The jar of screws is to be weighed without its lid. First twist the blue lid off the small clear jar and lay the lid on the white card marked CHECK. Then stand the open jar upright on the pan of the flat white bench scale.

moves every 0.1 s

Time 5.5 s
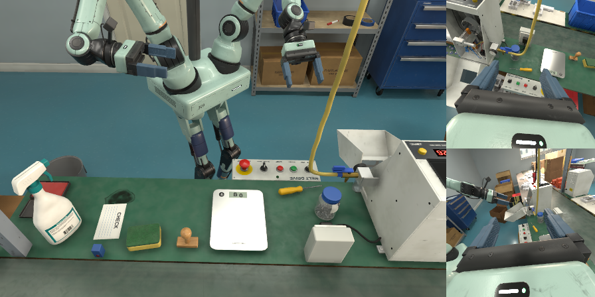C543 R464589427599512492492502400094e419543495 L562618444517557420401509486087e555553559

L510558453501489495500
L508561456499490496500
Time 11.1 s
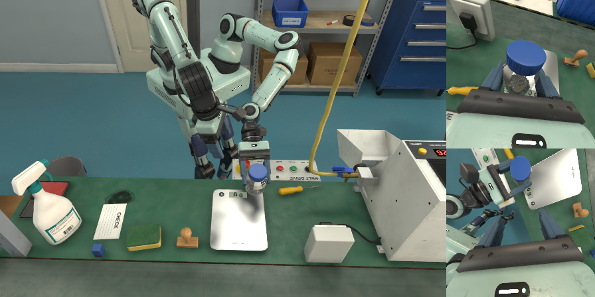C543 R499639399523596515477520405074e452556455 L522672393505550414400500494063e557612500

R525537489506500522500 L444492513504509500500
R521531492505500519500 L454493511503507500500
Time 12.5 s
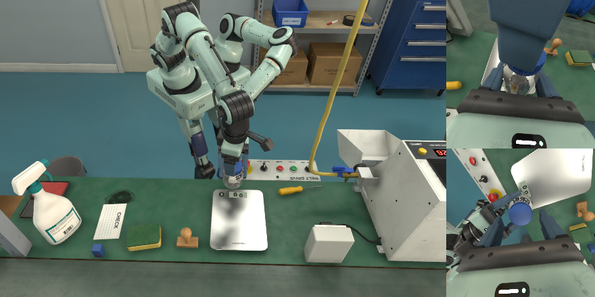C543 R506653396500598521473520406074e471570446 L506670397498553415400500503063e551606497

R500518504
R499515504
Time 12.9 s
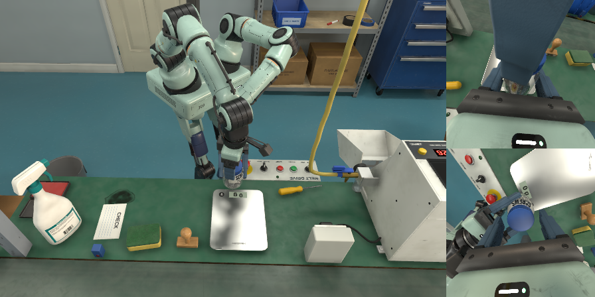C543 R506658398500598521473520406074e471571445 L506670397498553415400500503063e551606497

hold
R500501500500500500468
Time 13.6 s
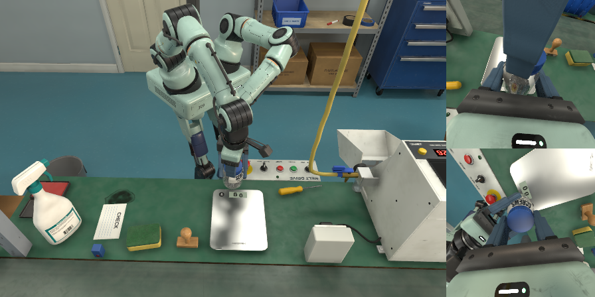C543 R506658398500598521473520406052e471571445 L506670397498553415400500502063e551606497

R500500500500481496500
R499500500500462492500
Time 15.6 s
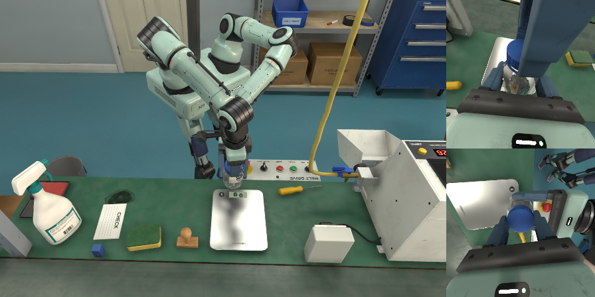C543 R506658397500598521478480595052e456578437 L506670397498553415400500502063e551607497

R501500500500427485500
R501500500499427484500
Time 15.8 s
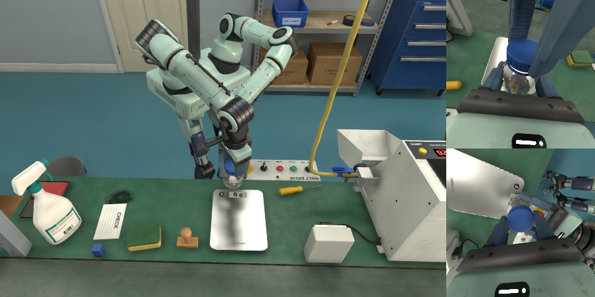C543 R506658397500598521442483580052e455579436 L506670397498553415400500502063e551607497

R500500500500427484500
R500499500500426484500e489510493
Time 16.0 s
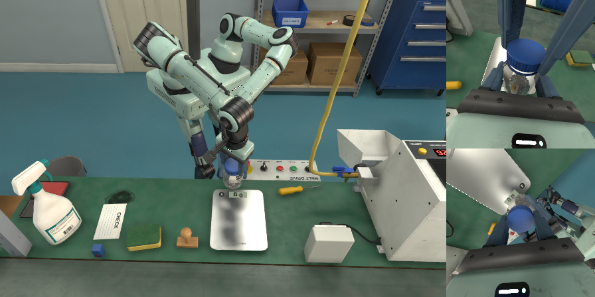C543 R506658397500598521415489551052e453580435 L506670397498553415400500502063e551607497

R500500500500428485500
R501500500500438486500
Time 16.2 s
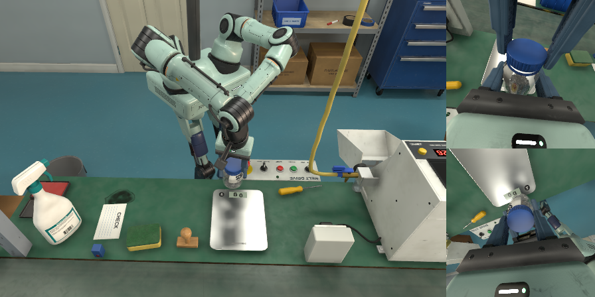C543 R506657397500598521401497514052e452582434 L506670397498553415400500502063e551607497

R500500500500451489500
R500497499500469493500
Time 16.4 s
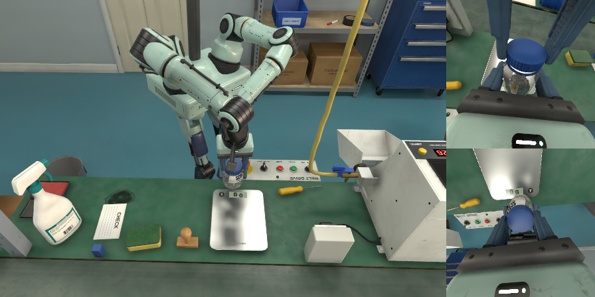C543 R506657397500598521401503488052e451583433 L506670397498553415400500503063e551606497

R500495499
R500495499
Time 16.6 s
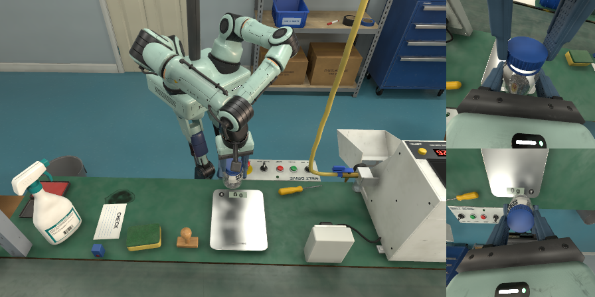C543 R506657397500598521402505480052e450583433 L506670397498553415400500503063e551606497

hold
R500498500
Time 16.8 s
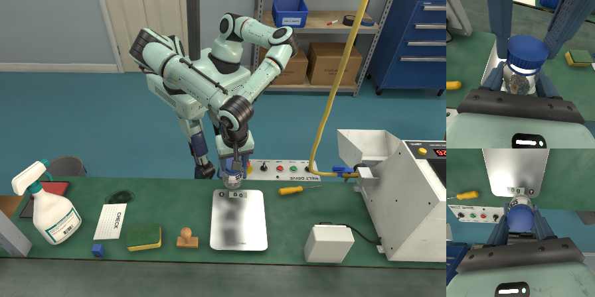C543 R506656397500598521402505479052e450583433 L506670397498553415400500503063e551606497

hold
hold
hold
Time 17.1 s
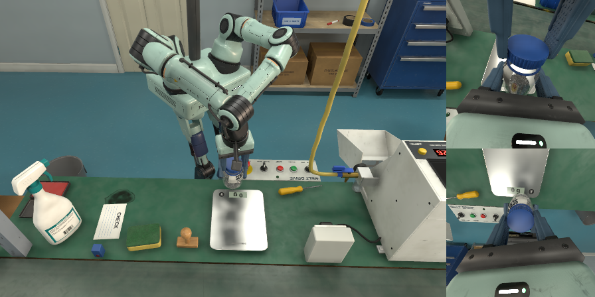C543 R506656397500598521402505479052e450583433 L506670397498553415400500503063e551606497

R500491498
R497483495499501500500
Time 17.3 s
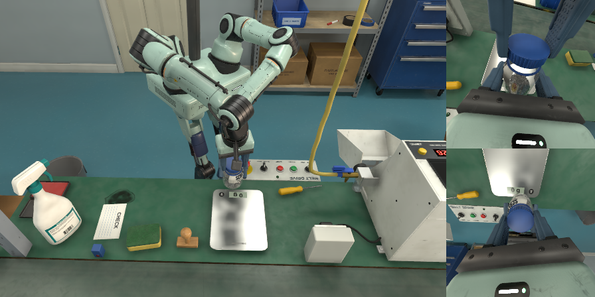C543 R506655397500598521402505479052e450583433 L506670397498553415400500503063e551606497

R480483492498504500500
R459490489498508501500
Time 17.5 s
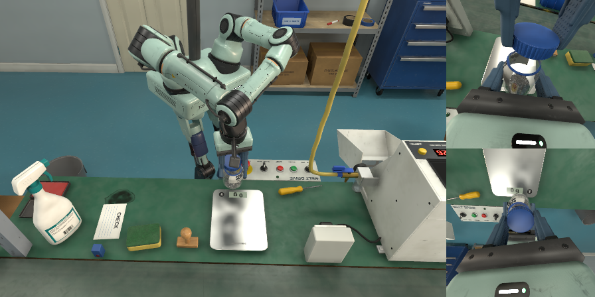C543 R503652396501598520402504481052e450581434 L506670397498553415400500503063e551606497

R441498487497511501500
R433504487497513502500
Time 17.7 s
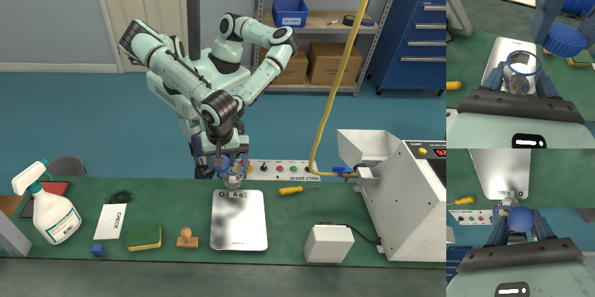C543 R494652393501598518401504487052e444579435 L506670397498553415400500503063e551606497

R430508487496514502500 L500499497499500500500
R430511488496514502500 L501499494
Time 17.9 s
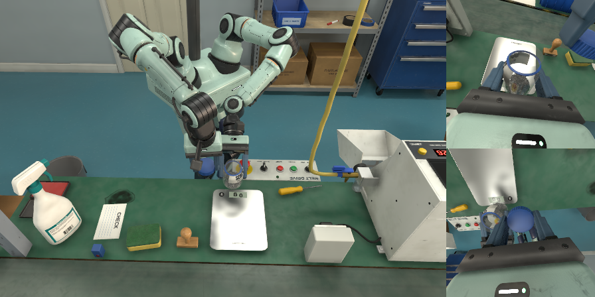C543 R483653391501599516400502495052e438576438 L506670396498553415400500503063e551607497

R430514487496514502500 L502499490498500500500
R431517487496513502500e467495512 L502499487497500500500
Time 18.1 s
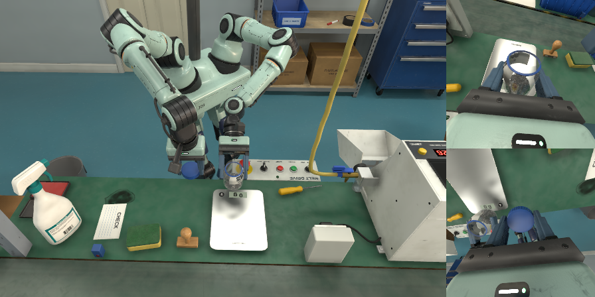C543 R472655389502599514400501502052e433574440 L506670395498552415400500502063e551607497

R432521488496513502500 L502500484496500500500
R433524488496513502500 L502500481496500500500
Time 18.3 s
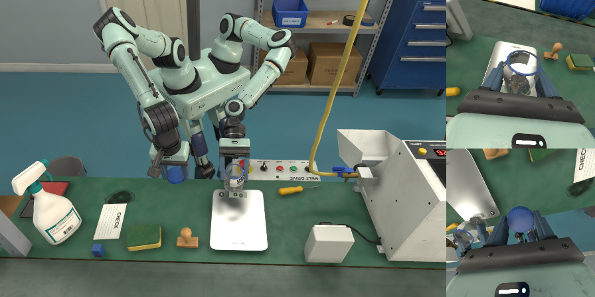C543 R461659387502599511400501509052e428573441 L506670392498550414400500503063e550609496

R434527488496513502500 L502500478495500500500
R435530488496513501500 L502501476495500500500
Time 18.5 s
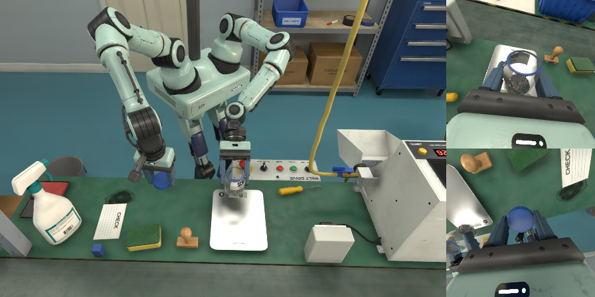C543 R451663385501600509401500517052e424574442 L507670389498548412400500502063e549610495

R436533488496513501500 L502502474494500500500
R437534489496513501500 L503503473494500500500
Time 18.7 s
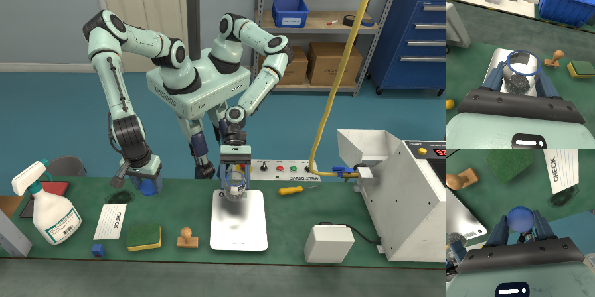C543 R441668383502600507403500523052e420575443 L507671385498546411400500502063e547613494

R438535489496513502500 L504504474494500500500
R438536489496512502500 L504505474494500500500
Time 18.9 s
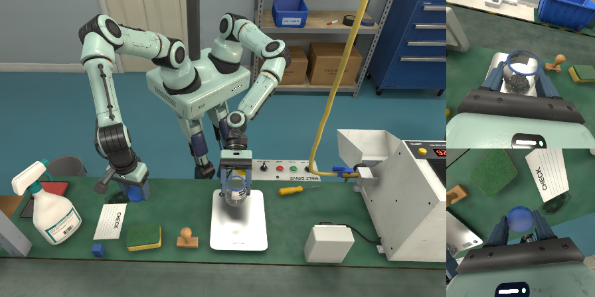C543 R432673382501600505405500530052e416578443 L508671380498543410400500502063e545616493

R439536489496512502500 L503506475495500500500
R440537489496512502500 L503506477495500500500
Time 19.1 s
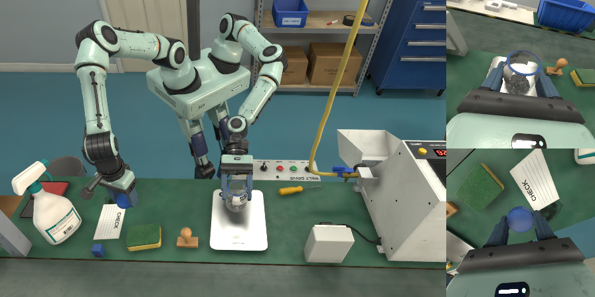C543 R422679380501600503407500536052e413581442 L508672376498540408400500503063e543620492

R449536491496510501500 L502506480496500500500
R460536493497507501500 L502505482496500500500
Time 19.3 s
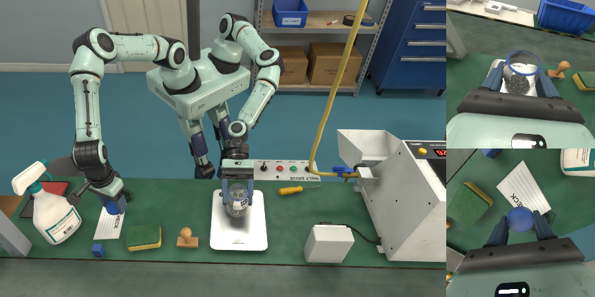C543 R414685378500600501409500542052e410586441 L509673373498538408400500503063e540623491

R474534495498504501500 L502505485496500500500
R485531497 L502504487
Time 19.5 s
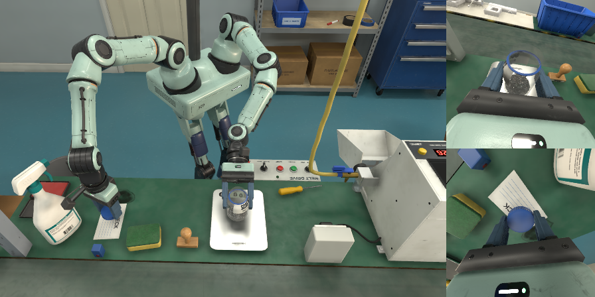C543 R410690378500600500410500543052e408590441 L509674371498536407400500503063e538626490

R493525499 L502504490498500500500
R497518500 L501503493
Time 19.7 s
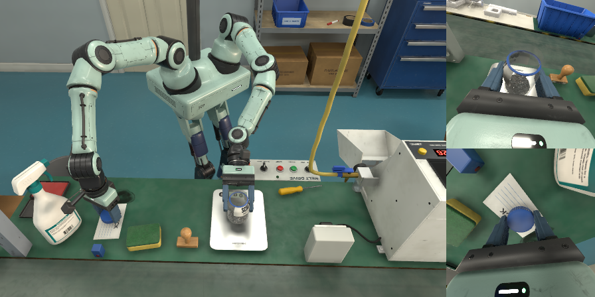C543 R409694377500600500410500544052e407593440 L509675369498535406400500503063e536628490

R499511500 L501502496499500500500
hold
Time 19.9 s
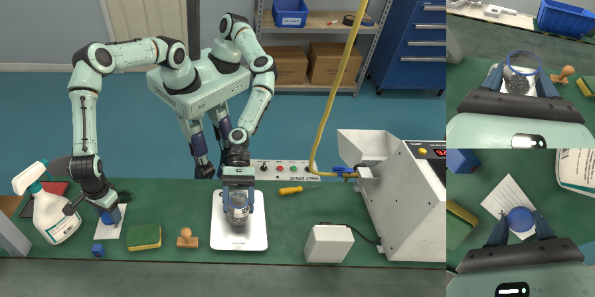C543 R409696377500600500410500544052e407594439 L509675368498535406400500503063e535628489

hold
hold
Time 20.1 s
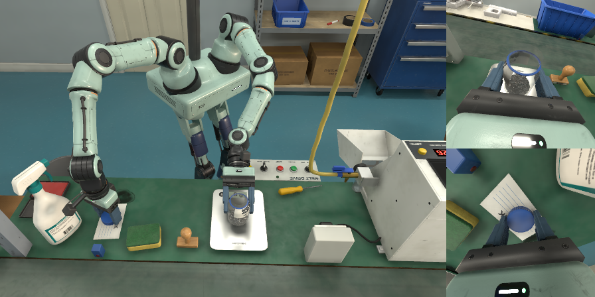C543 R409696377500600500410500544052e407595439 L509675368498535406400500503063e535629489

hold
R500500500500500500521
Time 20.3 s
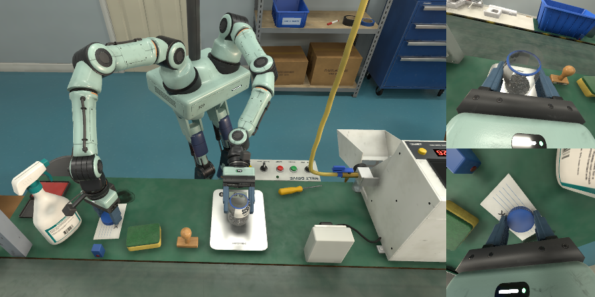C543 R409696377500600500410500544059e407595439 L509675368498535406400500503063e535629489

hold
R500500500
hold
R500498500
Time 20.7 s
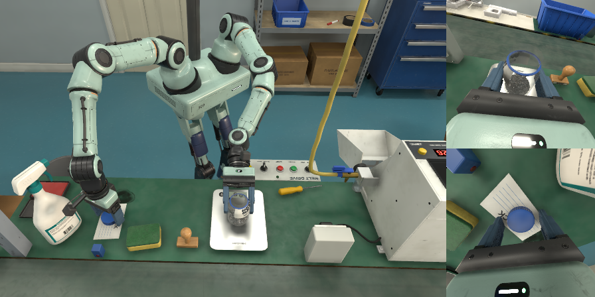C543 R409696377500600500410500544073e407595439 L509675368498535406400500503063e535629489

R500488500496500501500
R501476501492500503500
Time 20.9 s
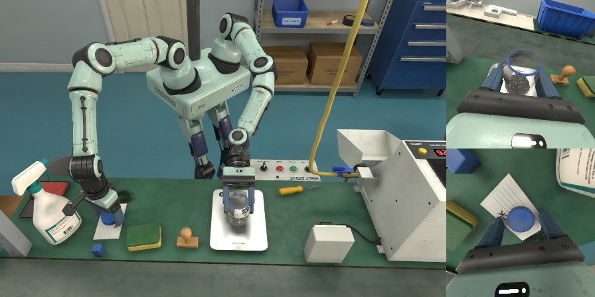C543 R409696377499600499410500544073e407594439 L509675368498535406400500503063e535629489

R502467502486500506500 L500503500
R503464505482500509500 L500506501
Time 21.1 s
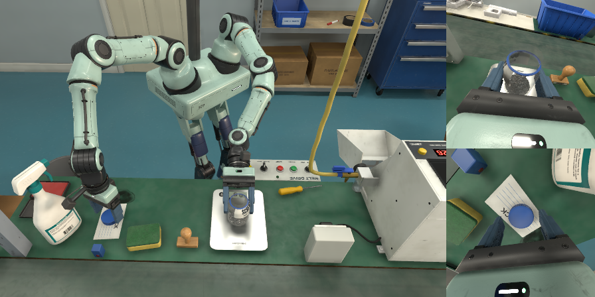C543 R409691377497600493410500544073e408588442 L509675368498535406400500503063e535629489

R505466507479499511500 L500510501
R506471508478499511500 L500511501
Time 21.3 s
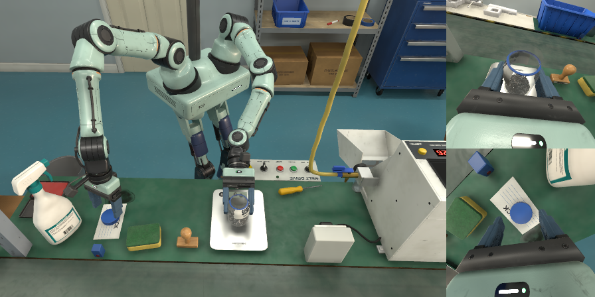C543 R409685378491598482410499544073e411578445 L509677368498535406400500503063e534630489

R506477508480499509500 L500510500
R506482507484499507500e528469511 L500508500
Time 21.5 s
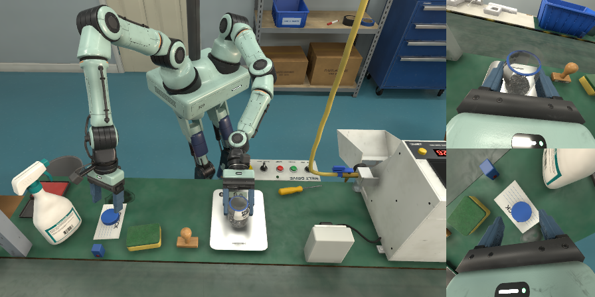C543 R410681379485594470410499543073e416571448 L509678368498535406400500503063e534632489

R505485506487499505500e526476508 L500506500
R504487506488499505500 L499505500
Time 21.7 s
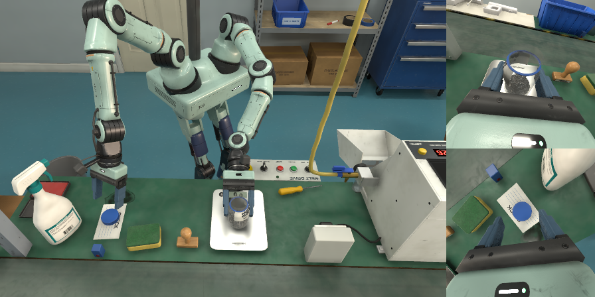C543 R411679380482591463409499543073e420567449 L509679368498534406400500503063e534632489

R504487506489500504500 L500505501
R504488506489500504500 L500504501
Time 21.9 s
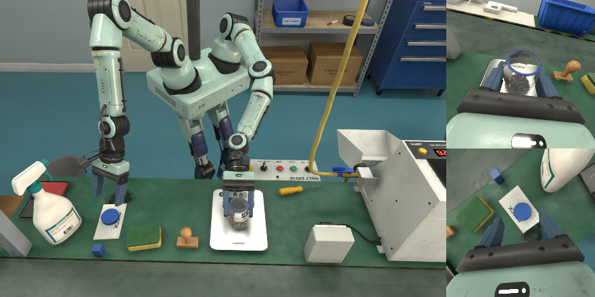C543 R411677381480588457409499542073e424564450 L509680368498535406400500503063e534633489

R504488506489500504500
R504487504488499505500 L500502500
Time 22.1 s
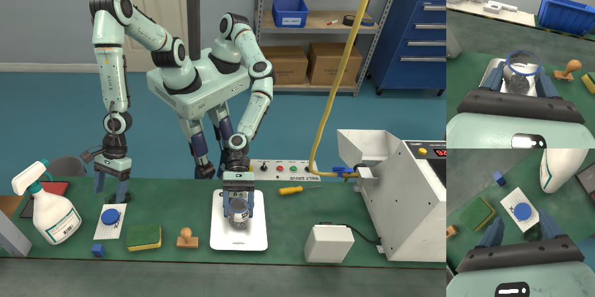C543 R412675383478585453409500542073e424562452 L509681369498535406400500503063e534633489

R504484504485499507500 L500502500
R506479505482499508500 L500503500
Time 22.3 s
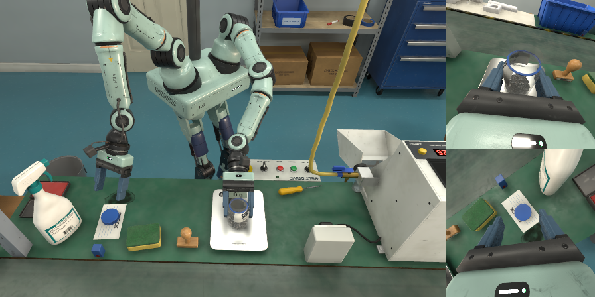C543 R412673383475581447409499542073e423561453 L509681368498535406400500503063e534634490

R506479506482499508500 L500504500
R506481505484499506500 L500504500
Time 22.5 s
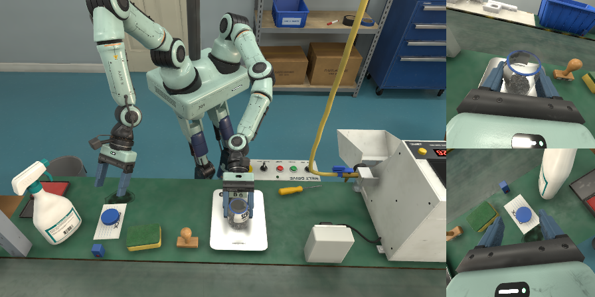C543 R413670384472574439409499542073e422560455 L509682368498535406400500503063e533634490

R505487503489499504500 L500503500
L500502500
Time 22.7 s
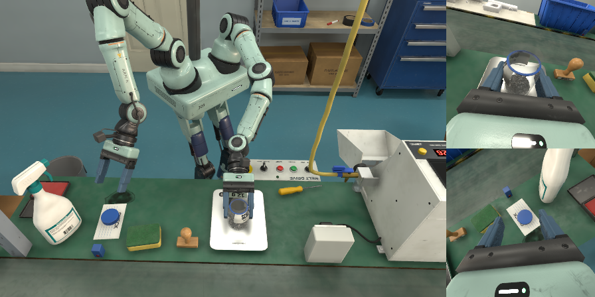C543 R414667385470569434409500541073e422560456 L509682368498534406400500503063e533635490

hold
hold
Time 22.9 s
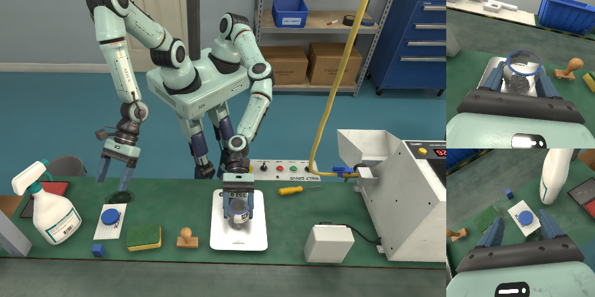C543 R414666385470567432409500541073e422560456 L509682368498534406400500503063e533635490

hold
L500501500500500500525
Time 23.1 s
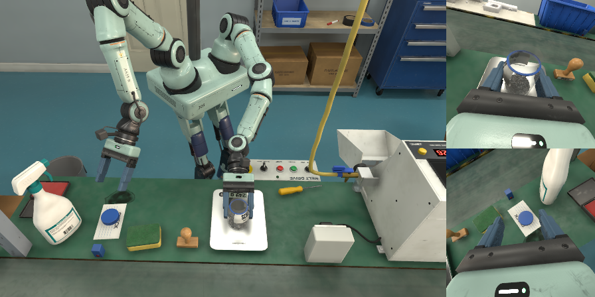C543 R414666385470567432409500541073e422560456 L509682368498534406400500503063e533635490

hold
hold
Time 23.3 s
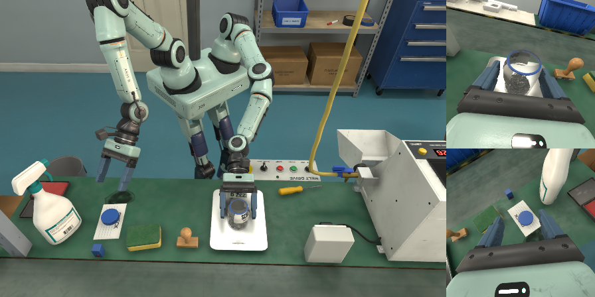C543 R414666385470567432409500541073e422560456 L509683369498534406400500503088e533635490

hold
hold
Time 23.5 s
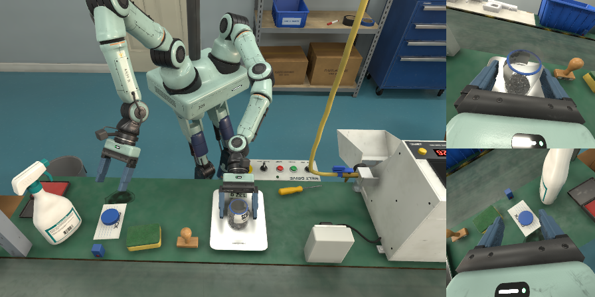C543 R414666385470567432409500541073e422560456 L509683368498534406400500503088e533635490

L500497508
L501493520501500500500
